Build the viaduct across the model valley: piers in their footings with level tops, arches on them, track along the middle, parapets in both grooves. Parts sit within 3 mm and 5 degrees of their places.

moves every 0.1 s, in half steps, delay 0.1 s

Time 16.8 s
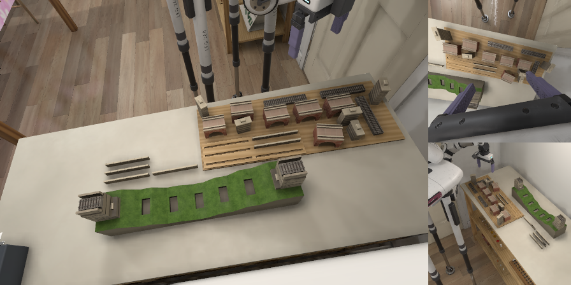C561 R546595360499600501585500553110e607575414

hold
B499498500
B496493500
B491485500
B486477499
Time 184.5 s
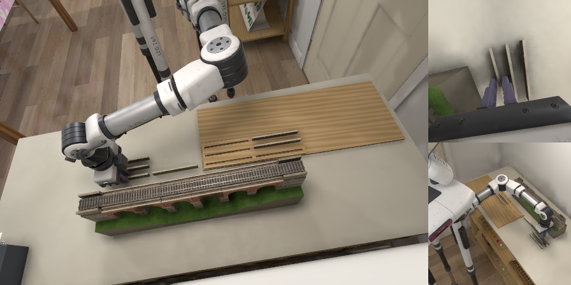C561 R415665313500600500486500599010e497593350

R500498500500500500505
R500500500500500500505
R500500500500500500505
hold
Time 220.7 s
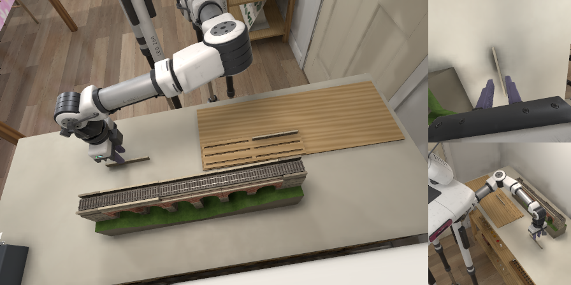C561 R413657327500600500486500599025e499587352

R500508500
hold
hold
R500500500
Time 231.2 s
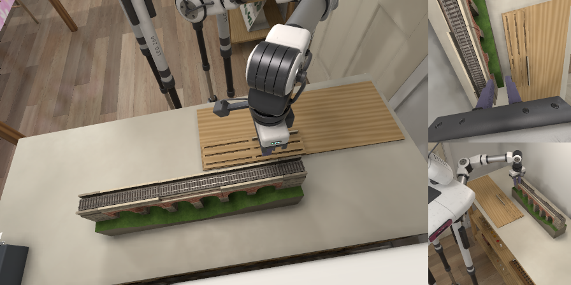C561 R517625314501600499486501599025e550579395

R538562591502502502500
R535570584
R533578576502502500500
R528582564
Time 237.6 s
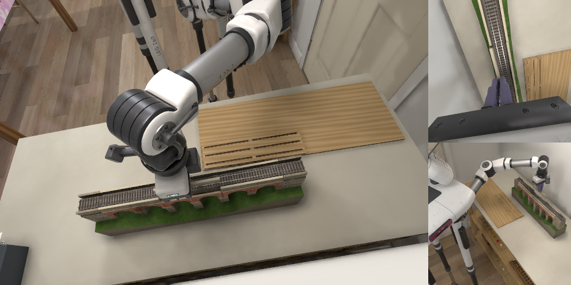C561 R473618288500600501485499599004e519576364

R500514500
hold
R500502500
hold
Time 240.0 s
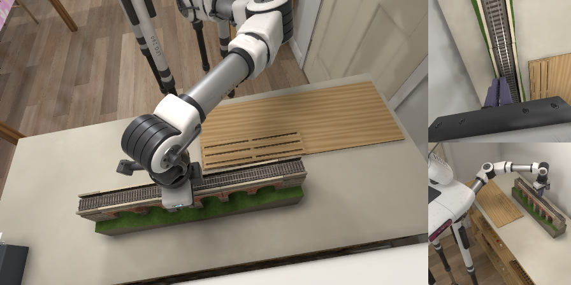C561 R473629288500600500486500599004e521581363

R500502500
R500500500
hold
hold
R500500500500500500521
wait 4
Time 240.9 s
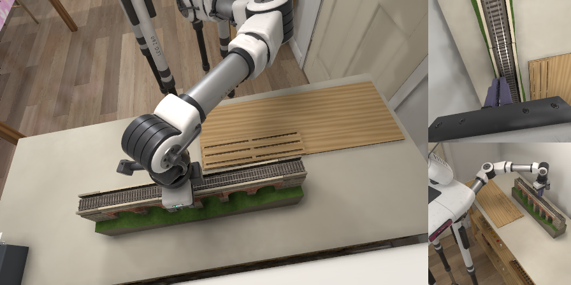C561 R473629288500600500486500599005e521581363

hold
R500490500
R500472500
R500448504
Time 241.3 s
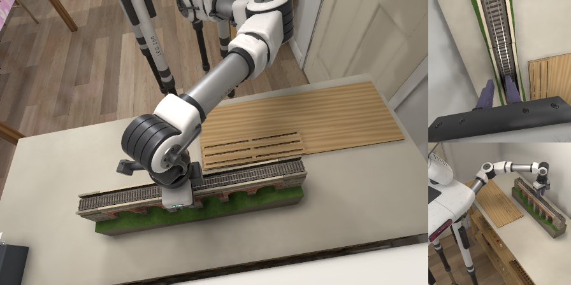C561 R473628288500600500486500599025e521580363

R497430514
R494422534
R492424556
R489432573
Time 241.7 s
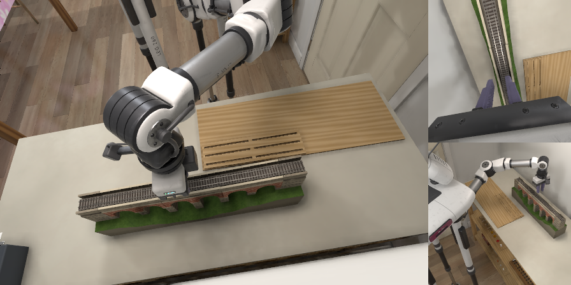C561 R473617289500600500486500599025e520574366

R487442583
R487452581
R489462575
R492470560
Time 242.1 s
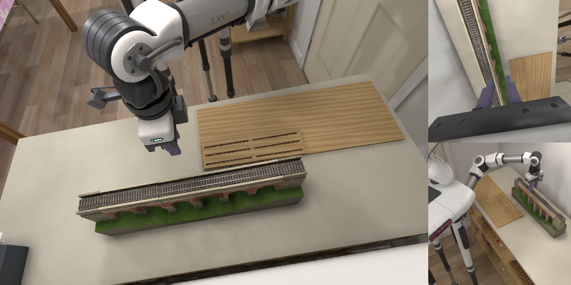C561 R470602307500600499486501599025e526566374

R493478544
R494486526
R497494514
R500498506
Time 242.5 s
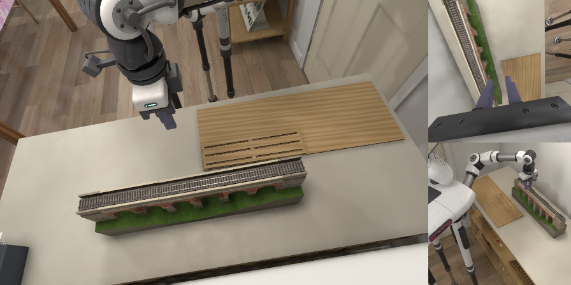C561 R469597317500600500486500599025e529563379

R500498504
hold
hold
hold
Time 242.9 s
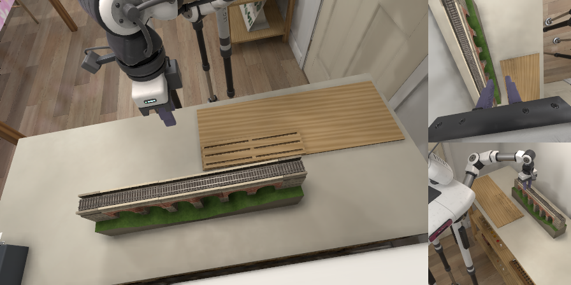C561 R469596318500600500485500599025e530562380

hold
hold
hold
hold
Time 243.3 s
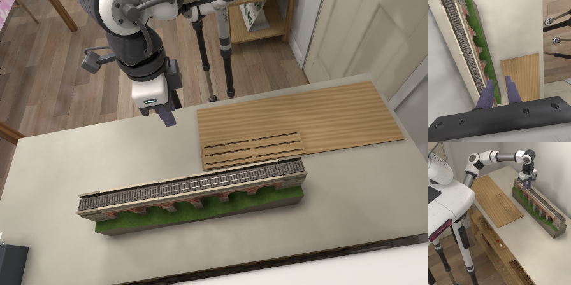C561 R469596318500600500485500599025e530562380

hold
hold
hold
hold
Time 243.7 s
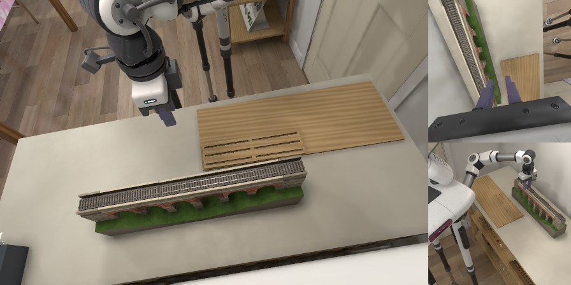C561 R469597318500600500485500599025e530562380

done
